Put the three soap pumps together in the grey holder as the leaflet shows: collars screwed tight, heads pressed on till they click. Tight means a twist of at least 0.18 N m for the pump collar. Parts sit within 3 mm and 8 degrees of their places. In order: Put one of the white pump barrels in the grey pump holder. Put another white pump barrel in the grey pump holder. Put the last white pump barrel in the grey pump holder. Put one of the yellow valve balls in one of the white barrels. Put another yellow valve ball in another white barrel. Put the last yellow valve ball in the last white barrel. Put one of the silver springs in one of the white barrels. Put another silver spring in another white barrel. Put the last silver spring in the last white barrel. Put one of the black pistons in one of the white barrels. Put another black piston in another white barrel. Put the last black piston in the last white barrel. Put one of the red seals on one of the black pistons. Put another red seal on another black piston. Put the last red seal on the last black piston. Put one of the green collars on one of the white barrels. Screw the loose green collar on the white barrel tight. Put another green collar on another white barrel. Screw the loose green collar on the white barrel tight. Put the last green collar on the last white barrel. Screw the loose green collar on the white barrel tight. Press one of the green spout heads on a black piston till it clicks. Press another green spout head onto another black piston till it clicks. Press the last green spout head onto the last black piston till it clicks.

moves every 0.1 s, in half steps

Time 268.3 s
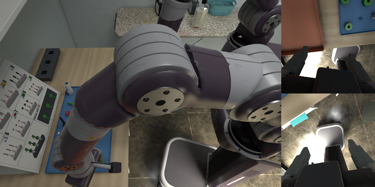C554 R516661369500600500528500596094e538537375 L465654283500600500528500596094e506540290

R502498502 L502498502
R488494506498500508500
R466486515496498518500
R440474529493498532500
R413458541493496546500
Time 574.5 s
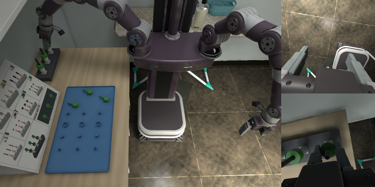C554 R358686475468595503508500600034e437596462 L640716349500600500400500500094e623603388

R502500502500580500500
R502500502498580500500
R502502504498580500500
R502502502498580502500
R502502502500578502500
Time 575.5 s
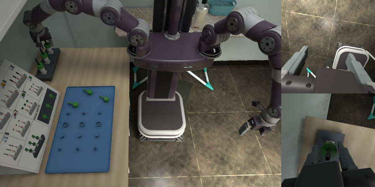C554 R358686476487595530592500539045e430603453 L640716349500600500400500500094e623603388

R504500502500496502500
R502500502500474500500
R502500502500448500500
R502498502498426500500
R504498502498414500500
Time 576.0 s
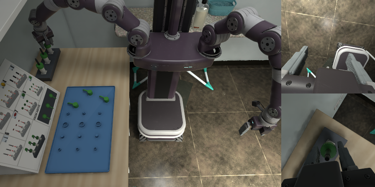C554 R358686476478595523572500569045e433599455 L640716349500600500400500500094e623603388

R504498500500408500500
R504500500500406500500
R502500500500406500500
R500498502500404500500
R502498500498404500500
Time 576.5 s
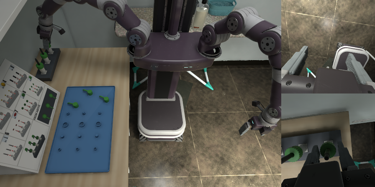C554 R358686475468595495483499598045e436597463 L640716349500600500400500500094e623603388

R502500500498408500500
R502500502500420500500
R504500502500436500483
R504500500498462500500
hold
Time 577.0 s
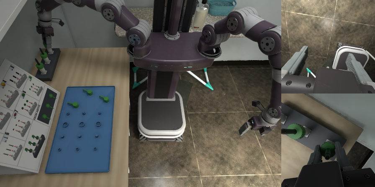C554 R358686475476595478432500574034e433603469 L640716349500600500400500500094e623603388

hold
R504500502500500502493
R504500502500500502504
hold
hold
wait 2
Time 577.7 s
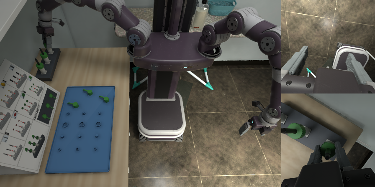C554 R358686475476594478432500573034e434603469 L640716349500600500400500500094e623603388

R502500502500522500500
R502500502500546500500
R502500500500562500500
R502500502500574498500
R502500502498578500500
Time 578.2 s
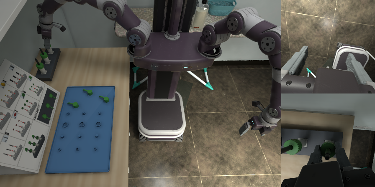C554 R358686475468595494478499598034e436598465 L640716349500600500400500500094e623603388

R502500502498578500500
R502500502498578500500
R502500502498580500500
R502500502498580500500
R502500502498580500500
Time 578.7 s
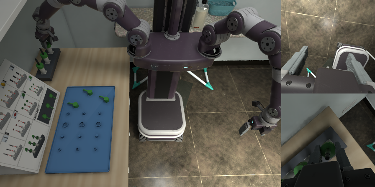C554 R358686476473595517551499586034e435596458 L640716349500600500400500500094e623603388

R502500502498578502500
R502500502500576502500
R502500502500568502500
R502500502500554502514
R502500502498530502511
